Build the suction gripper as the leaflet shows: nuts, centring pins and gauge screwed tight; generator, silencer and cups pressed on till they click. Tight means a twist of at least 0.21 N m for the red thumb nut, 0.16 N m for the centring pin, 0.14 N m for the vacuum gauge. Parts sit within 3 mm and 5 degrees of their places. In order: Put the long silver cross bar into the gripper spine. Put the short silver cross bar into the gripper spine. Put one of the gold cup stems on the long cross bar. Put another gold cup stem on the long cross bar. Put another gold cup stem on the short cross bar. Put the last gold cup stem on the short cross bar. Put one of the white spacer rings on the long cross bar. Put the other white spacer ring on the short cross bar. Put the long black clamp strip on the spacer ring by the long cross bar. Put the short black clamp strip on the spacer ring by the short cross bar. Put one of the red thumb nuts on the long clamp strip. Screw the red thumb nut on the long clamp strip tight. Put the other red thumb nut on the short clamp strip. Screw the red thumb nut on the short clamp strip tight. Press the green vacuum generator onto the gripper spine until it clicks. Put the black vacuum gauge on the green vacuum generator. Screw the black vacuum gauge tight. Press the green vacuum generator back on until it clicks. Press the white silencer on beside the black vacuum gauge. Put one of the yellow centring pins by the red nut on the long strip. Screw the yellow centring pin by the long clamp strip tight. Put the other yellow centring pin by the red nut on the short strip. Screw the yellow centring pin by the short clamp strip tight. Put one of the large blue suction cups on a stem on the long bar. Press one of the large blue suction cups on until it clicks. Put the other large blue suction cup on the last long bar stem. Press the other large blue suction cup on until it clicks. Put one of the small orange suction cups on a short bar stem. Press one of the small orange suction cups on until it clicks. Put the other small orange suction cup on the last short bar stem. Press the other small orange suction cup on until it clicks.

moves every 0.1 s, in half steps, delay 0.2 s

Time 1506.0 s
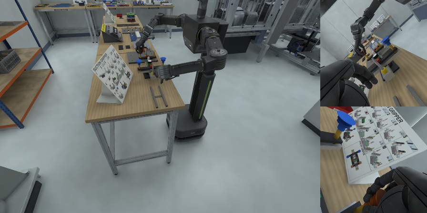C542 R459638580495600498425495434004t515531604i521544603m501551605r491536547l482535543e501589669 L503630461492594533522534409052t513493605i520429606m506428605r491466555l482467550e579586442

R498510503t499529485i496490495
R498512503
hold
Rt498529485
hold
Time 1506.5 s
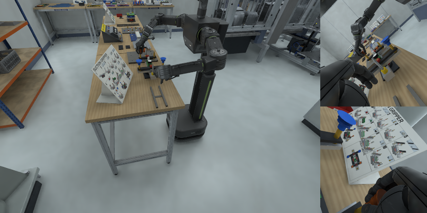C542 R459638580495600498425495434005t516530604i519545603m503551605r491536547l482535543e501589669 L503630461492594533522534409052t513493605i520429606m506428605r491466555l482467550e579586442

Rt497529485
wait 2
R497506508t497518493i499494498m501487494
R497504508t499503499i500499500m500497499
R498502506t500499500i500501500m500501500
R498502506t500499500i500501500m500501500
R498500506t500499500i500502500m500502500
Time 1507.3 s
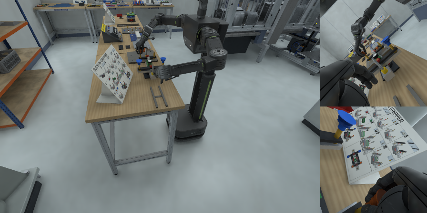C542 R459638580496600498425495434008t516529604i519546604m503552606r491536547l482535543e501589669 L503630461492594533522534409052t513493605i520429606m506428605r491466555l482467550e579586442

Rt499498500i499502500m500502500
Rt498492500i500509501m500508500r500499502l500499502
Rt496485500i500517501m501512500r500499503
Rt497481500i500524500m502515500r501497504l500498505
Rt498488500i501516500m502509500r500499505l500500503
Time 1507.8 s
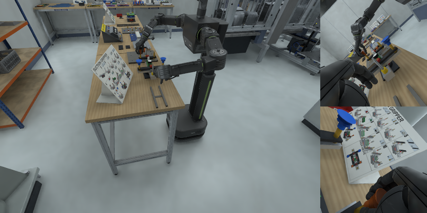C542 R458638580496600498425495434024t515521604i519556605m503560606r491535548l482534544e501589669 L503630461493594533522534409052t513493605i520429606m506428605r491466555l482467550e579586442

R503498502i501506500l501500502
R503494502r500500503l501500501
R502488504501500498500i500498500l500500501
R500480503r500500502l500500501
R499472504502500497500l500500501
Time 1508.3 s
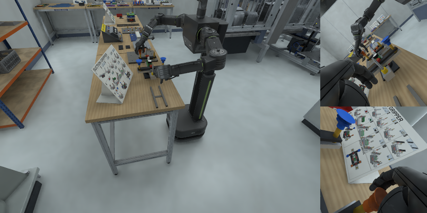C542 R458638581496600498425496434048t513509604i520570605m505569606r492534554l482533548e501589669 L503630461493594533522534409052t513493605i520429606m506428605r491466555l482467550e579586442

R499464504502500497500l500500501
R499462504502500497500l500500501
R499464504501500496500l500500501
R499468504
R499474504501500496500
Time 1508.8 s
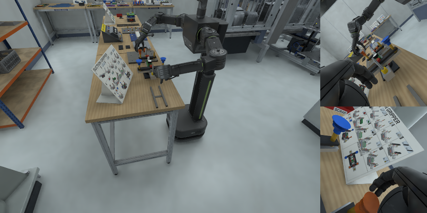C542 R458631581498600499425498434048t513509604i520569605m505569606r491534555l482533549e501586669 L503630461493594533522534409052t513493605i520429606m506428605r491466555l482467550e579586442

R500482503
hold
hold
hold
Rt500502500i500499500m500498499l501499501
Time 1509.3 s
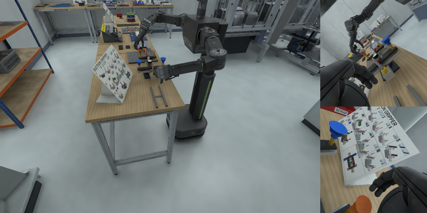C542 R458627581500600500425500434048t513509604i520569605m505569606r491534555l482533549e500584668 L503630461493594533522534409052t513493605i520429606m506428605r491466555l482467550e579586442

R503500500t500505500i500495500m500495499
Rt500505500m500495500
Rt500505500i500495500m500496500
R502500501t500504500i500495500m500496500
R502502501t500504500i500495500m500495500
Rt499504500i500495500
Rt499504500i500496500m500495500
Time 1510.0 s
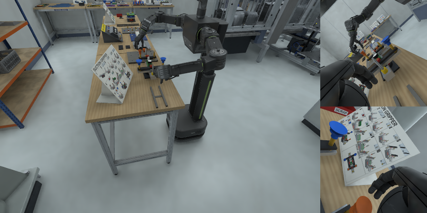C542 R458627581500600500425500434034t513515604i520563605m505562605r491534555l482532550e500584668 L503630461493594533522534409052t513493605i520429606m506428605r491466555l482467550e579586442

Rt500504500i500496500m500495500
Rt500504500i500496500m500495500
Rt500504500i500496500m500495500
Rt500504500i500496500m500495500
Rt500504500i500495500m500495500
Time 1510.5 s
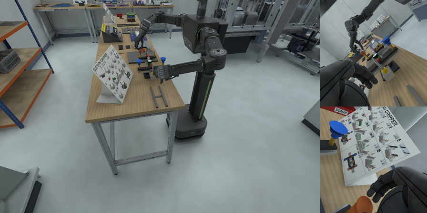C542 R458628581500600500425500434022t513521604i520556605m505555605r491534555l482532550e500584668 L503630461493594533522534409052t513493605i520429606m506428605r491466555l482467550e579586442

R503502502t500504500i500495500m500495500
R503504502t500504500i500495500m500495500
R502506501t500504500i500495500
Rt500505500
Rt500505500
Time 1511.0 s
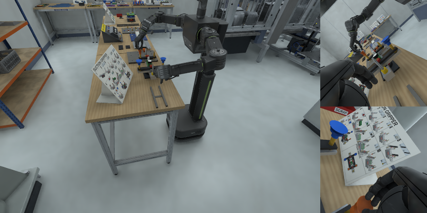C542 R458628581500600500425500434009t513526604i520549605m505547605r491534555l482532550e500585668 L503630461493594533522534409052t513493605i520429606m506428605r491466555l482467550e579586442

Rt500502500m500499500
Rt500507498i499496499m500497499r500500499l500500499
Rt500502500i501500500m501500500r500500501l500501500
Rt500501500i500501500r500500501
R503502502
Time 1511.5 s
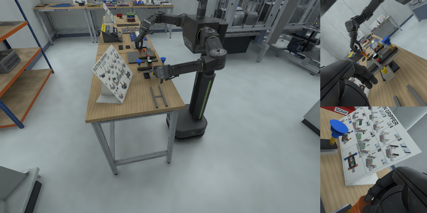C542 R458629581500600500425500434000t513533604i519545605m505545605r492534555l482533550e500585668 L503630461493594533522534409052t513493605i520429606m506428605r491466555l482467550e579586442

R503508502m500501500
R503514502r500500499l500499500
R502518501
hold
hold
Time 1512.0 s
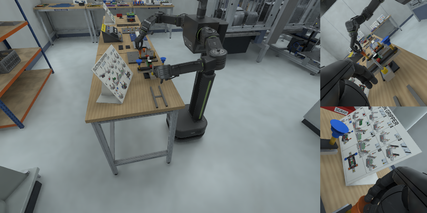C542 R458629581500600500425500434001t513532604i520546605m505546605r492534556l482533550e500585668 L503630461492594533522534409052t513493605i520429606m506428605r491466555l482467550e579586442

R499512504m500501501
Ri501500501
Rt500500501
R500514503i501501501m500502501
hold
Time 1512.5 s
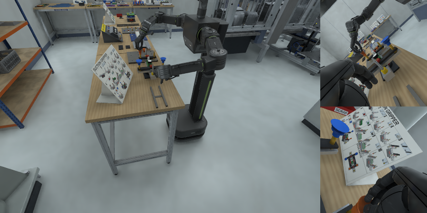C542 R458630581500600500425500434001t513532604i520546605m505546605r492534555l482532550e500585668 L503630461492594533522534409052t513493605i520429606m506428605r491466555l482467550e579586442

Rt499499500
R500514503i500502500
hold
Rt499499500
Rt499499500
hold
Rm500502501
hold
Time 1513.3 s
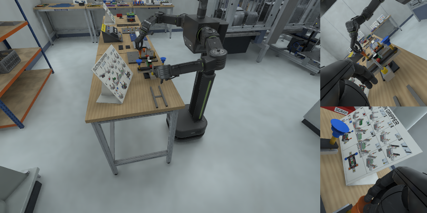C542 R458630581500600500425500434001t513532604i520546605m505546605r492534555l482532550e500585668 L503630461492594533522534409052t513493605i520429606m506428605r491466555l482467550e579586442

Rt498499500
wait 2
R500510503i501502501
R499504504t498499501
R499496504i501503501
R502488504
R502480504
R503476502t501500500i499499500m500499500
R503480502t501501499i499498499
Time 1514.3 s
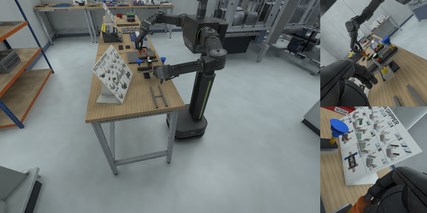C542 R458629581500600500425500434004t511531605i521548606m505548606r492534555l482532550e500585668 L502631461493594533522534409052t513493605i520429606m506428605r491466555l482467550e579586442

R503488502m500499499
hold
Rt501500500
hold
Rt501498500i500502500m500502500
